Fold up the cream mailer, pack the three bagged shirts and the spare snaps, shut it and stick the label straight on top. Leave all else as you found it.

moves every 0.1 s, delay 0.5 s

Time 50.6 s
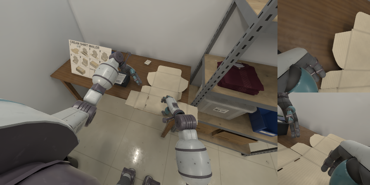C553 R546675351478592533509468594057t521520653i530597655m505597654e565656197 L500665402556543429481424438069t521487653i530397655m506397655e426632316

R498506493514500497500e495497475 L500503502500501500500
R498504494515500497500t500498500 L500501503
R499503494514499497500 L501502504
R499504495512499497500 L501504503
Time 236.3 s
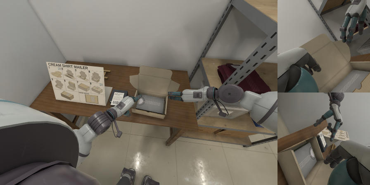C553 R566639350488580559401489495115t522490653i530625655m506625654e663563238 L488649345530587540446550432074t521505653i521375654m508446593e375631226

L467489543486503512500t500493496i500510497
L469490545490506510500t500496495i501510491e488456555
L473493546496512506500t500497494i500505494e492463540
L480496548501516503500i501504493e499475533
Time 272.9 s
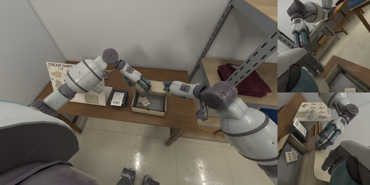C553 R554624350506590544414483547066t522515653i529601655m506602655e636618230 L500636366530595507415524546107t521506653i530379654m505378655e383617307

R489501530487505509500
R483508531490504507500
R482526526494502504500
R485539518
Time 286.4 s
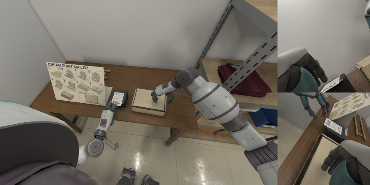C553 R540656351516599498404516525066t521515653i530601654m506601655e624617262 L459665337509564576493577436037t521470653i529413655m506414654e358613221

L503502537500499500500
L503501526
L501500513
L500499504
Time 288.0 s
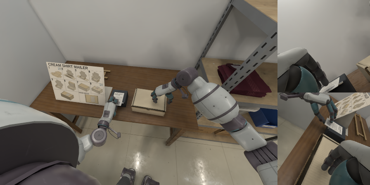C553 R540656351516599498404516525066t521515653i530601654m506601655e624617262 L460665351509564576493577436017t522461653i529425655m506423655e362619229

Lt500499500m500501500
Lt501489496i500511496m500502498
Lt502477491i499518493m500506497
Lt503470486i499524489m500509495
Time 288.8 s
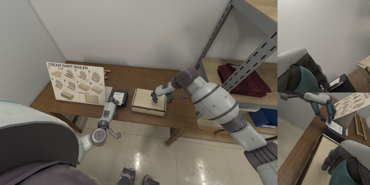C553 R540656351516599498404516525066t521515653i530601654m506601655e624617262 L460665351509564577493577437000t522451652i529434655m506433654e362619229

hold
L500501499
L500496499
L499490499
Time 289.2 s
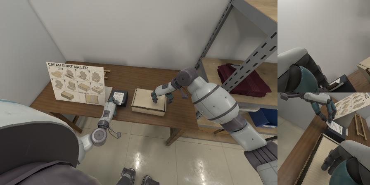C553 R540656351516599498404516525066t521515653i530601654m506601655e623618262 L460665351509563577493577437000t522451652i529435655m506434653e362619229

L500484498
L500478498
L500470498
L499466497
L499476498
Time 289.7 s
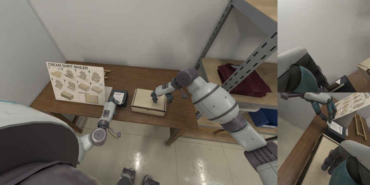C553 R540656351516599497404516525066t521515653i530601654m506601655e623617261 L460662351509564576493577436000t521450652i529436655m506434653e361619229

L500490499
hold
hold
R512494511501502504500t500502500i500498500m500498500 L506480501500501500500
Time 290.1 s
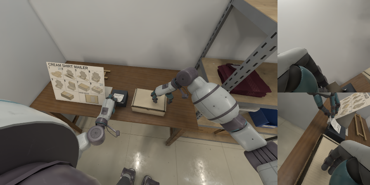C553 R540655351516599498404516525066t521515653i530601654m506601655e624617262 L459650350509564576493577436000t521450652i529436655m506434653e358615230

R524488521502504508500t500505500i500495500m500495500 L514461503
R532485526502505510500t500508500i500491500m500491500 L530461509500502500500
R531488525502505510500t500510500i500490500m500490500 L545478513
R531489526502505509500t500511500i500489500m500489500 L554489515500502500500
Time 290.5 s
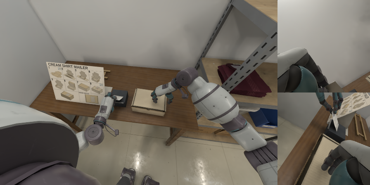C553 R540656351516599498404516525066t521515653i530601654m506601655e624617262 L460649350509564576493577436000t521450652i529436655m506434653e357614230

R528489525503505508500t500509500i500495500m500495500 L556494515
R518493516502503505500t500503500i500496500m500496500 L556498514500502500500
R507497506t500499500i500499500m500499500 L557501512500502500500
Rt500504499i500496499m500497499 L557504508500503499500
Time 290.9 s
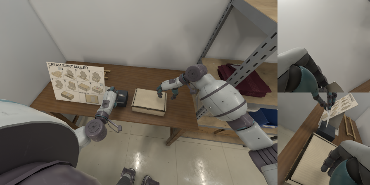C553 R552650362502600500405502532046t522524653i530590654m506591655e627615260 L473636354510564576492577436000t521450652i529437655m506434653e362620238

Rt500501500i500499500m500499500 L557508506500503499500
Rt500503499i500499500m500499500 L557511503e553526510
Rt500499500i500501500 L553511502500502500500e550522507
Ri500501500 L534507501m500509495
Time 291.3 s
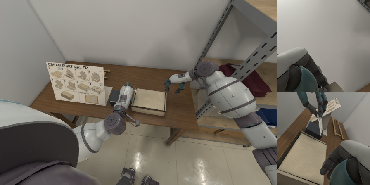C553 R558647367495600501406495535036t522529654i530585654m506586655e628614260 L494635359511564576490577437000t521450652i529437655m506434653e382638248

L513504500
Rm500501500
hold
hold
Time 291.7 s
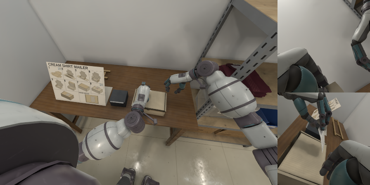C553 R558647368496600502406495535032t522532653i530584654m506584654e628614260 L517638361513564576489577437000t521450652i529437655m506434653e404649253

L500500500500501500500
L500505502499500498500
L498513505499497495500
L498517505499496495500
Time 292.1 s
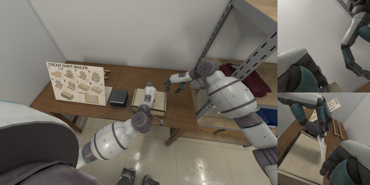C553 R558647367496600502406495535034t522531653i530585654m506585654e628614260 L520639361514564576488577437000t521450652i529437655m505434653e408651254

L499516502
L500511500
L500506500
L499505497
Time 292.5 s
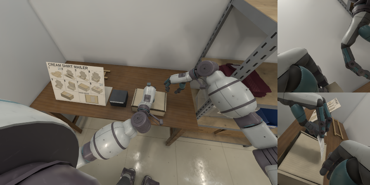C553 R558647367496600502406495535034t522531653i530585654m506585654e628614260 L520643362515564575493577436000t521450652i529437655m505434653e408651253

L498510491
R489502502 L497515486
R469504506 L497517486
R453506509 L497519487
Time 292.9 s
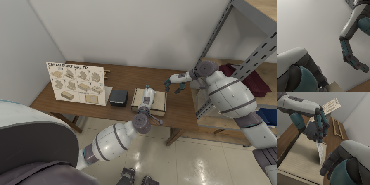C553 R558647367496600502406495535034t522531653i530585654m506585654e628614260 L520646362515564575494577436000t521450652i529437655m505434653e408651251

R449508510 L497520489
R449509509 L498520491
R450510508 L499521492
R461508506 L500516495
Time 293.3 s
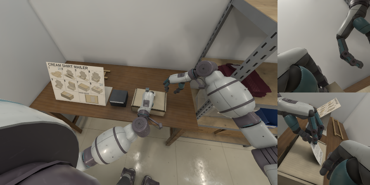C553 R552648368495600502406495535034t522531653i530585654m506585654e625616262 L519651358515564575494577436000t521450652i529437655m505434653e406651247

R480504503
L500502499
Lt504475490i500523489
hold
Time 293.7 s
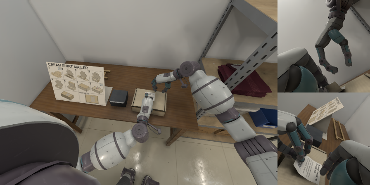C553 R529652372496600501406496535034t522531653i530585654m506585654e614620270 L518661353515564575494577436000t521450652i529436655m505434653e405650242

R500500500
R498502501
R492516501
R486529500
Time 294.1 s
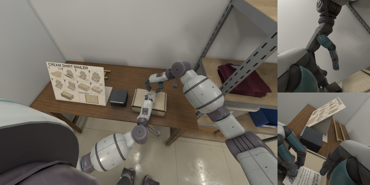C553 R526653373496600502406496535034t522531653i530585654m506585654e611621272 L518662353515564575494577436000t521450652i529436655m505434653e405650242

R487529499
R494519500
R500511500
R501510499t499501500 Lt502481492i500517492m501507496
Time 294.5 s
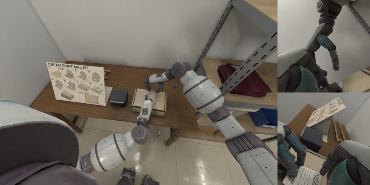C553 R524657373496600502406495535034t522531653i530585654m506585654e610622272 L518662353515564575494577436000t521450652i529436655m505434653e405650242

R501510499500500501500 Lt501494498i500506498m501502499
Lt500501500i499500500m500499500
R500510500t500499501 Li499499500
Li499499500m499499500
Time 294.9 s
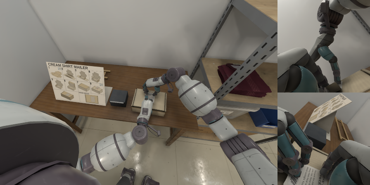C553 R522663373496600502406496535034t522531653i530585654m506585654e607624272 L518662353515564575494577436000t521450652i529437655m505434653e405650242

Lt500501500i499499500m500499500
Rt500499501 Lt500503500i499497500m500497500
Lt500508500i500491499m500493500
Lt500511501i501489500m500492501
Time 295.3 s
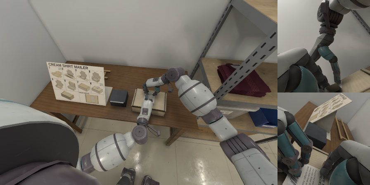C553 R522663373496600502406496535033t521532653i530585654m506585654e607624272 L518662353515564575494576436000t521452652i529435655m505433653e405650242

Lt500511501m501494501
Lt500510501
Lt500510501
Lt500511501m500499500
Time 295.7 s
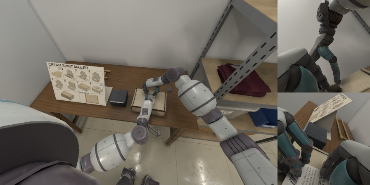C553 R522663373497600501406496535033t521532653i530585654m506585654e607624272 L518662353515564575494576436005t521456652i529432655m505430653e405650242

Rt500498501 Lt500511502
L501501498t500511502
L499502491t500511502
L498503483t500512502
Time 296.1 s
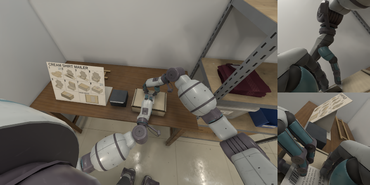C553 R522663373497600501406496535033t521532653i530585654m506585654e607624272 L518662354515564575494577436016t522460652i530423655m506424654e405650243

Rt498499501 L497504477t499512503
Rt493500500 L496504475t499514503
Rt490498500 L489502475
Rt488496500 L481498475t496517503
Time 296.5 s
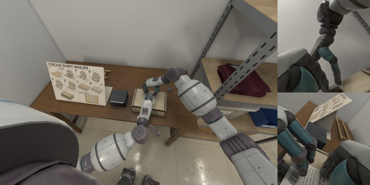C553 R522663373497600501406497535034t523531653i530585654m506585654e607624272 L518661353515564576495577436017t522460652i530423655m506423654e405650242

Rt487494501 L477496474t494518503
Rt486492501 L477496476t492517502
L485498484t492514501
Rt491491501 L494501496t494511501
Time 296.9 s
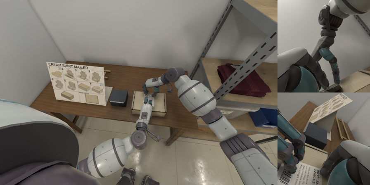C553 R521663373496600501407496536030t528535653i530585654m506585654e606624272 L515662344515563576495577436015t526459653i530423655m506423654e401648236

Rt495490501 L500502500
Rt495489501 Lt495509500
Rt495488502 Lt496508500
R503507501t495487502 Lt496507500
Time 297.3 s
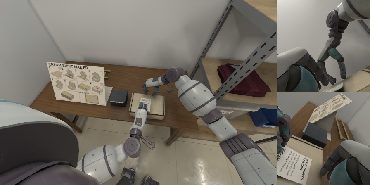C553 R522663373496600501407496535029t519536652i530585654m506585654e607625272 L508660337515564576495577436023t522466654i530423655m506423654e393643231

R503498500t496486502
R501489498t496486502 Lt497506501
R491488488500498501500t499491501 Lt497506501
R480492478500496501500t504504499 Lt498505501
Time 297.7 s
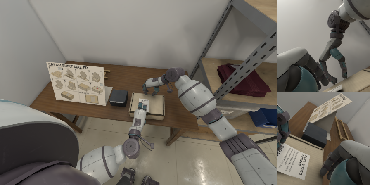C553 R521663373496600502407496535029t520536652i530585654m506585654e607625272 L508660336515564576495577436023t521467654i530423655m506423654e392643230

R474500473500495500500t505508499 Lt499503500
R475501476500495500500t504508499 Lt500502500
R482505480 Lt500502500
R490511484 Lt500501500
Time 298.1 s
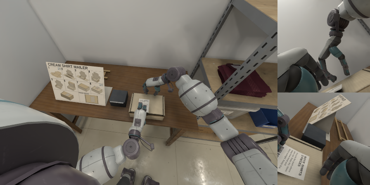C553 R520659371495600502406495535043t516522654i530585654m506585654e607624271 L507659336515564575495577436024t519467654i530423655m506423654e392643229

R497513491
R499511497 L500501500t500501500
L501500503t501500500
R499504500 L501499505
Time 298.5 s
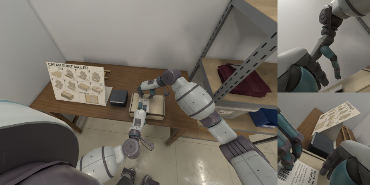C553 R511660360495600502404495529034t521530653i530585654m506585654e606627269 L508660336515564575495577436023t520466654i530423655m506423654e392643229

L502499506t501499500
L502500506t501498500
hold
Rt501501500 Lt502500501
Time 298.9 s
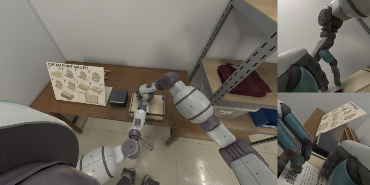C553 R510663359495600502404495529034t521531653i530585654m506585654e606628267 L508659336515564575494577436023t520466653i530423655m506423654e392643230

Li500502500
Lt502498500i500505499m500503500
Lt501496500i500506499m500505500
L500501501i500506500
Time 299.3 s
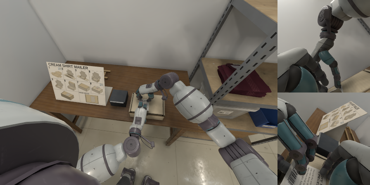C553 R510663359495600502404495529034t521531653i530585654m506585654e606628267 L508659338515564575494577436018t520462653i530423655m506423654e393644231

Rt501501500 Lt500496500m500505500
Lt500496500i500504500m500505500
Lt500496500i500505500m500505500
Rt501501500 Lt500496500m500505500
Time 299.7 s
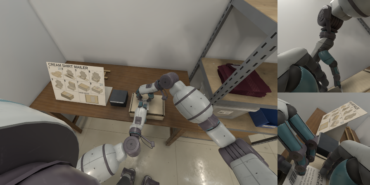C553 R510663359495600501404495529034t521531653i530585654m506585654e606628267 L508659338515564575494576436013t521460653i530428654m506426654e393644231

Lt500496500i500503500m500504500
Lt500498500m500501500
Lt501493498i500506498m500502499
Lt502487495i500510496m501504497
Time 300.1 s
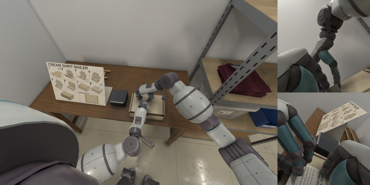C553 R510663359496600501404495529034t521531653i530585654m506585654e606628267 L508659338515564575494577436001t521454653i530433655m506433654e393644231

Lt502482493i499513495m501506497
Rt502501500 Li499512495
Lt502482493
Li500512495
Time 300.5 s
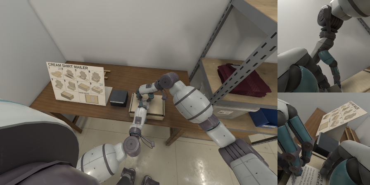C553 R510663359496600501404495529034t521531653i530585654m506585654e606628267 L508659338515564575494577436000t521453653i530435655m506434655e393644231

R500495500
R500483500
R510477504t500501500 L500498502
R526481510t499500500 L500495505
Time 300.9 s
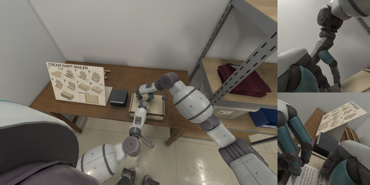C553 R510663359496600501404495529034t521531653i530585654m506585654e606628267 L508659338515564575494576436000t521452653i529437654m506435654e393644231

R539488514 L501492507
R542489516 L502490508
R532491513 L501492505
R515495506
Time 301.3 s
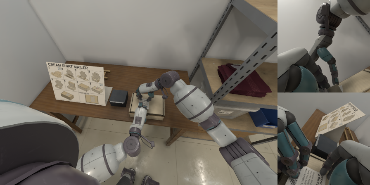C553 R513656360495600502404495529033t523532653i530585654m506585654e607626268 L508658339515564575494577436000t522452652i530437654m506435654e394644231

hold
hold
hold
hold
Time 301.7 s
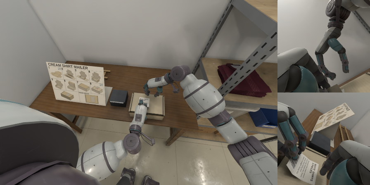C553 R526652365495600502404494529033t522532653i530585654m506585654e614621268 L508655341515564575494577436000t522452652i530437654m506435654e394644233

L501501501
L501501501
hold
hold
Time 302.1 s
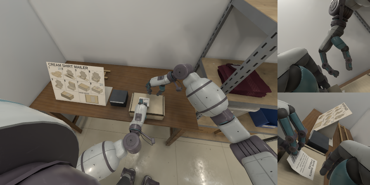C553 R527652366495600501404495529033t522532653i530585654m506585654e614621268 L508655341515564575494577436000t522452652i530437654m506435654e394644233

R514503497 L502488508500498500500
R529506494 L504475517500497500500
R538507493 L508468522
R535507493 L512473519500499500500
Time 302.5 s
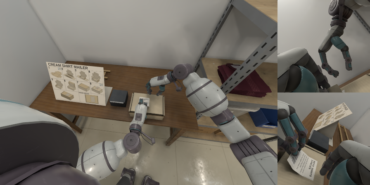C553 R527652366495600501404495529033t522532653i530585654m506585654e614621268 L509655342515564575494577436000t522452652i530437654m506435654e394644233

R522504496 L516482516
L519492511
L513503506
L505511502
